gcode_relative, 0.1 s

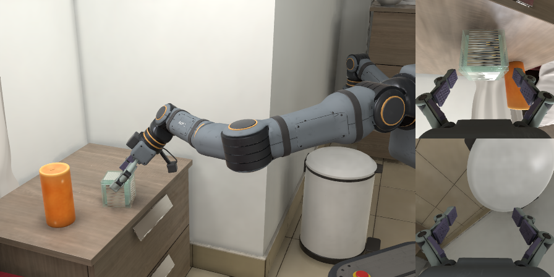R 640 -216 34, 0 0 -100, 0 100 0, 106. L 482 689 67, 30 59 -75, -89 45 0, 106. Camera -691 941 657, 85 -37 -37, -40 -92 0

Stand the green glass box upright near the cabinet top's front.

T2 G91 G1 X-0.5 Y-0.3 Z11.7 A-3.7 B1.5 C0.0 S106.0
